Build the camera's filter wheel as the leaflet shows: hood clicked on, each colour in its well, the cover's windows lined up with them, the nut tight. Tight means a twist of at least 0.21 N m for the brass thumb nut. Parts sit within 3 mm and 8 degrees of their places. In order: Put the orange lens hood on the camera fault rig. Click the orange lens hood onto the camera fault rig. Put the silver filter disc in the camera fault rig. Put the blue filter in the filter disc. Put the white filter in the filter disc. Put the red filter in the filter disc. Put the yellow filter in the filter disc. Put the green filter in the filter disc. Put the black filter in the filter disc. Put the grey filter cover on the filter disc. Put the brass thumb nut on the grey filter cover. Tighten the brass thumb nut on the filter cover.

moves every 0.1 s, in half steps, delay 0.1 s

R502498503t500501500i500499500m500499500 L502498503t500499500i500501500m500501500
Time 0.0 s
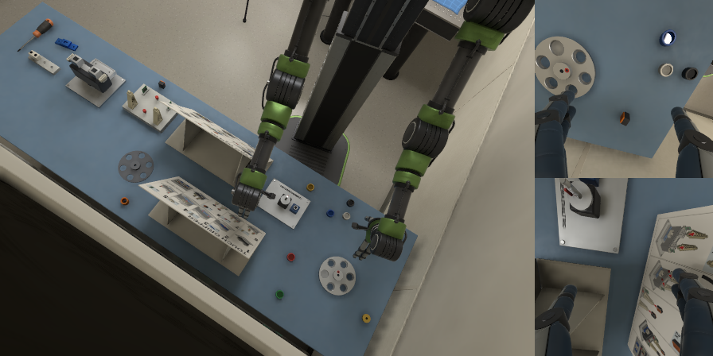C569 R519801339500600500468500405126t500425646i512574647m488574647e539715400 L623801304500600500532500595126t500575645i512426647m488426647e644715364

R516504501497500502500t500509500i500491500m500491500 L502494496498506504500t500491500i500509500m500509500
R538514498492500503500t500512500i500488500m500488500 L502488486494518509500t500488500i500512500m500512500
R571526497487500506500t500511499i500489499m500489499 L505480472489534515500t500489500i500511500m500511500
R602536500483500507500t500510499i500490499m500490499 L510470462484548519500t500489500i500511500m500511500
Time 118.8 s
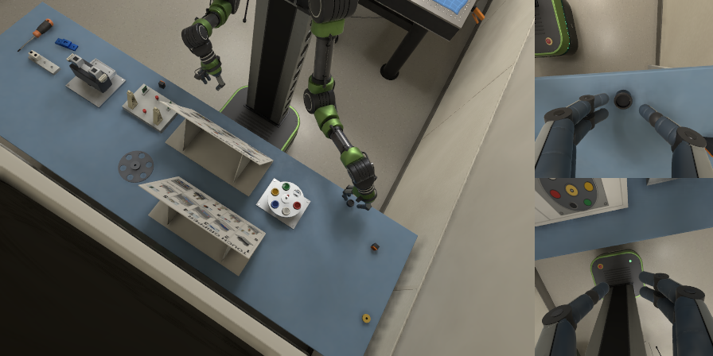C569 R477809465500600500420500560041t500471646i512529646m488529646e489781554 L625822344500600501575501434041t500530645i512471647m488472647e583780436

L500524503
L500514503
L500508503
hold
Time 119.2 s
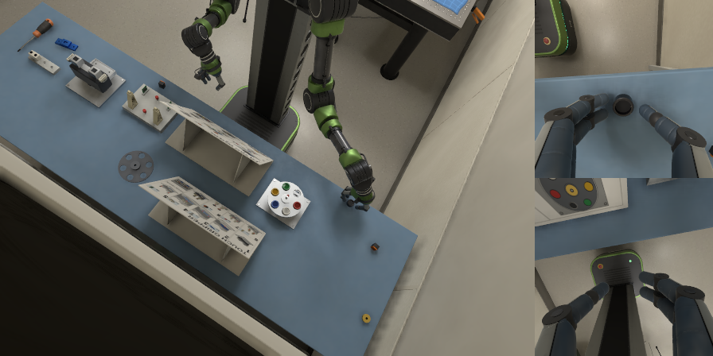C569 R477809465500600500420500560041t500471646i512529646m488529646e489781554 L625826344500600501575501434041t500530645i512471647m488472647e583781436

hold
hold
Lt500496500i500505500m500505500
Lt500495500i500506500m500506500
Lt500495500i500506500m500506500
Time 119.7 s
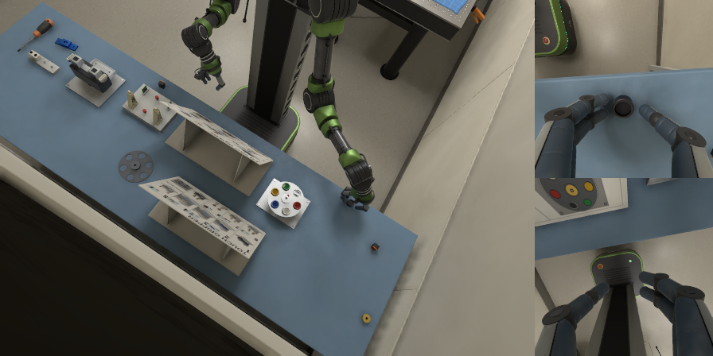C569 R477809465500600500420500560041t500471646i512529646m488529646e489781554 L625827344500600501575501434041t500530645i512472647m488472647e583781436

Lt500495500i500506500m500506500
Lt500495500i500506500m500506500
Lt500495500i500506500m500506500
Lt500499500i500506500m500503500
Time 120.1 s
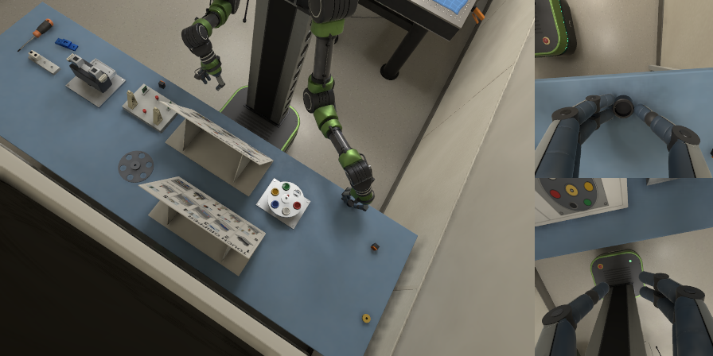C569 R477809465500600500420500560041t500471646i512529646m488529646e489781554 L625827344500600501575501434027t500523645i512479647m488479647e583781436

Lt500498499i500502499m500503499
Lt500494498i500504498m500505498
L499498501t500493498
L499494501t500493498
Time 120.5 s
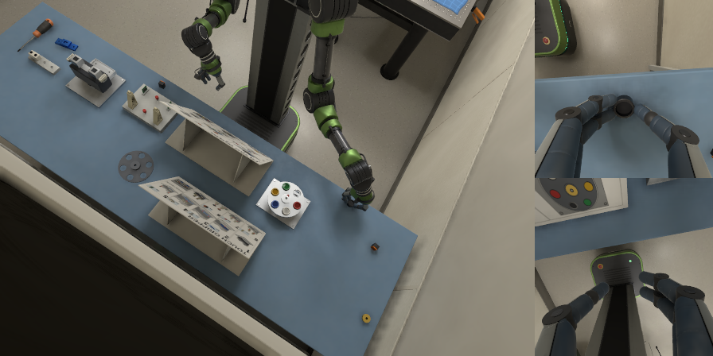C569 R477809465500600500420500560041t500471646i512529646m488529646e489781554 L625827344500600501575501434024t500522646i512482647m488482647e583781436

L499474501
L492452503
L463436505500498500500
L430434507500494500500
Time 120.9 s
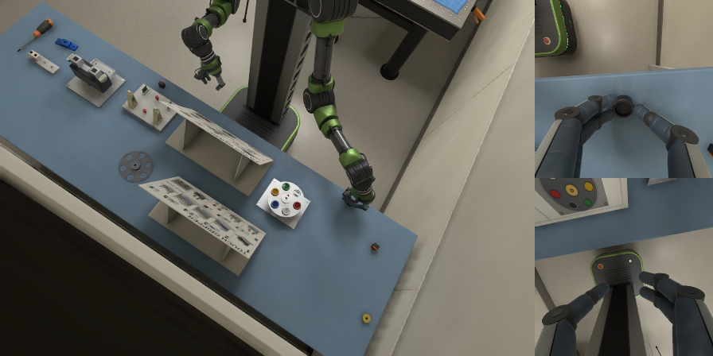C569 R477809465500600500420500560041t500471646i512529646m488529646e489781554 L625825344500600501575501434023t500521645i512482647m488481647e583780436

L399440509500492500500
L382448510500492500500
L375454512500492500500
L372458512500492500500
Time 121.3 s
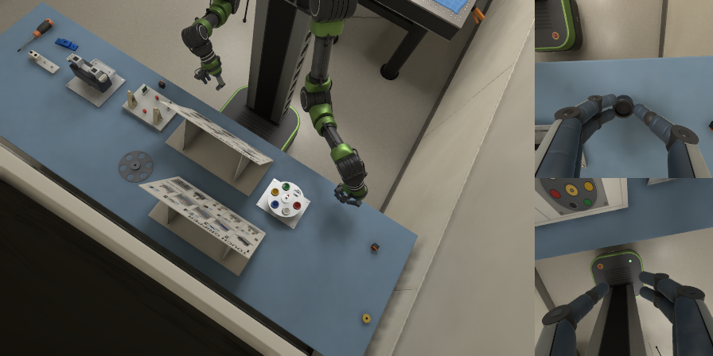C569 R477809465500600500420500560041t500471646i512529646m488529646e489781554 L611814345500600500577500437023t500521645i512482647m488481647e579781437

L372460509500492500500
L372460509501492501500
L373462511501492501500
L376462510500492503500
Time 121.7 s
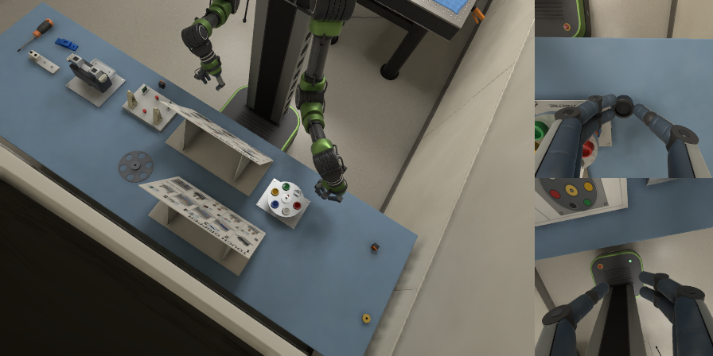C569 R477809465500600500420500560041t500471646i512529646m488529646e489781554 L590808346501600500580499440023t500521645i512482647m488481647e573782438

L390470510499492501500
L406476507
L432492507500496500500
L458502505
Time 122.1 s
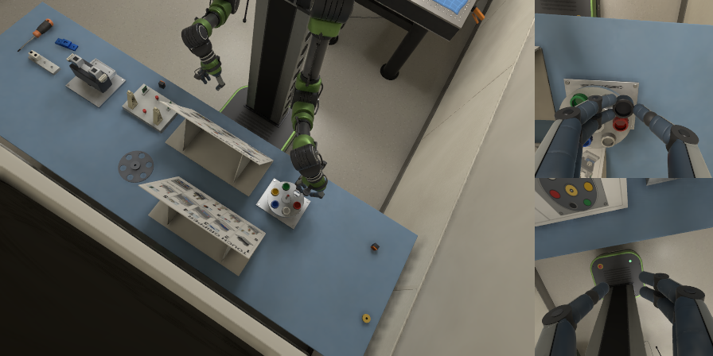C569 R477809465500600500420500560041t500471646i512529646m488529646e489781554 L572802347500600500583499444023t500521645i512482647m488481647e568781436

L480506504
L493504502
L499502501
hold
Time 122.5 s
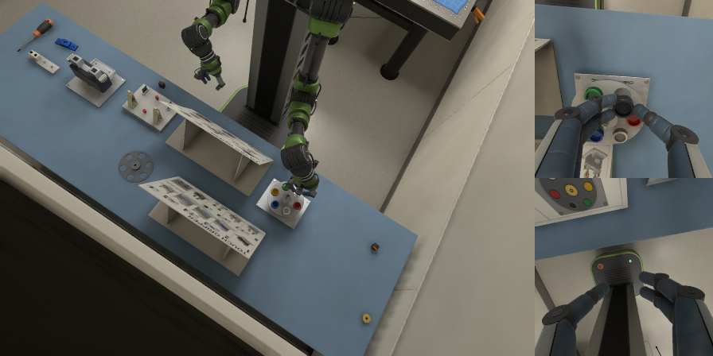C569 R477809465500600500420500560041t500471646i512529646m488529646e489781554 L566803348501600500583499444023t500521645i512482647m488481647e567781436

hold
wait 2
L499508504
L496514507
L496518507
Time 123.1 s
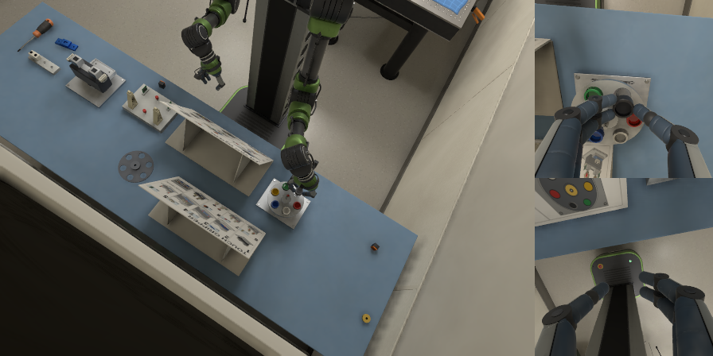C569 R477809465500600500420500560041t500471646i512529646m488529646e489781554 L566803348500600500583500444023t500521645i512482647m488481647e567781436

L498518506
L499522504
L500526503
L500524503
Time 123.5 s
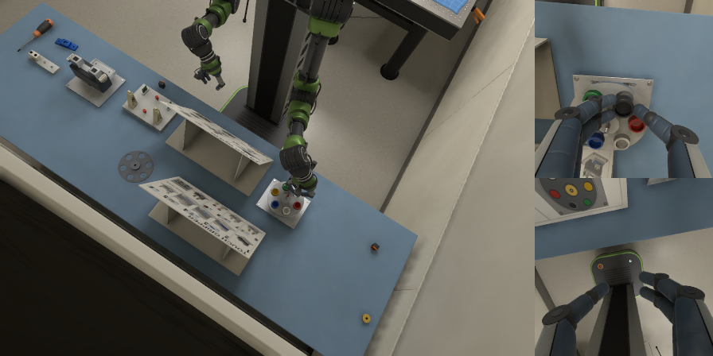C569 R477809465500600500420500560041t500471646i512529646m488529646e489781554 L565807348500600500583500444023t500521645i512482647m488481647e567781437

L501520501
L500514503
hold
L500504503
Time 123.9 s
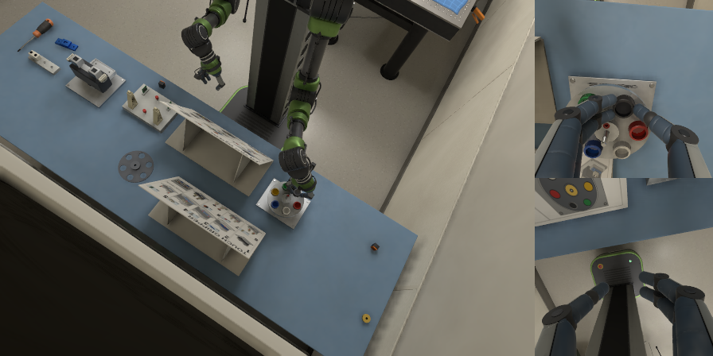C569 R477809465500600500420500560041t500471646i512529646m488529646e489781554 L565810348500600500583500444023t500521645i512482647m488481647e567782439

hold
hold
Rt500498500i500502500m500502500 Lt500497499i500502499m500503499
Lt500499500i500501500m500500501
Lt500502500i500498500m500498500
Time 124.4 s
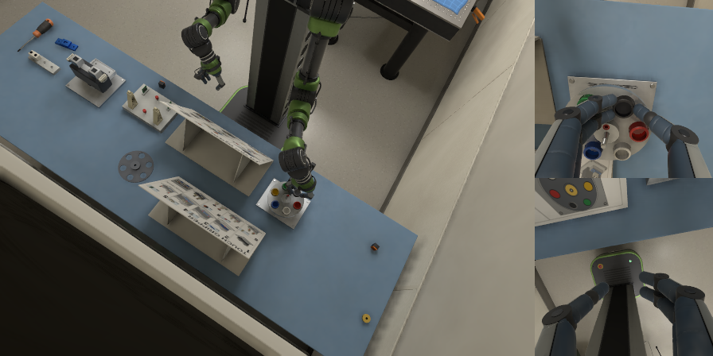C569 R477809465500600500420500560042t500470646i512529646m488529646e489781554 L565811348500600500583500444023t500521645i512482647m488481647e567782439

Lt500503500i500497500m500497500
Lt500504500i500496500m500495500
Li500496500
Lt500503500i500496500m500495500
